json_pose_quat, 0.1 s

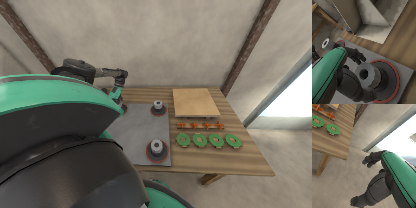R 401 -337 217, 1 1 -100, 91 42 1, 84, tips 15 -3 124, 24 96 125, 6 96 125, -10 40 66, -22 39 59. L 254 666 72, 0 0 -100, 98 20 0, 75, tips 15 -2 124, 24 -92 125, 6 -92 125, -10 -40 66, -21 -39 59. Base. Head 45 42. Camera 86 59 591, 48 53 -70, 71 -71 -4
{"right": {"position": [0.401, -0.337, 0.217], "rotation": [0.000, 0.540, 0.842, 0.004], "gripper": 0.084, "thumb": [0.015, -0.003, 0.124], "index": [0.024, 0.096, 0.125], "middle": [0.006, 0.096, 0.125], "ring": [-0.010, 0.040, 0.066], "little": [-0.022, 0.039, 0.059]}, "left": {"position": [0.254, 0.666, 0.072], "rotation": [0.000, 0.632, 0.775, 0.002], "gripper": 0.075, "thumb": [0.015, -0.002, 0.124], "index": [0.024, -0.092, 0.125], "middle": [0.006, -0.092, 0.125], "ring": [-0.010, -0.040, 0.066], "little": [-0.021, -0.039, 0.059]}, "base": [0.000, 0.000, 0.000], "head": [0.787, 0.733]}

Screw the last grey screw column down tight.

{"right": {"gripper": 0.085, "middle": [0.006, 0.097, 0.125], "ring": [-0.010, 0.041, 0.065], "little": [-0.021, 0.039, 0.059]}, "left": {"gripper": 0.064, "thumb": [0.015, -0.008, 0.124], "index": [0.024, -0.088, 0.125], "middle": [0.006, -0.087, 0.125], "ring": [-0.010, -0.040, 0.065]}}
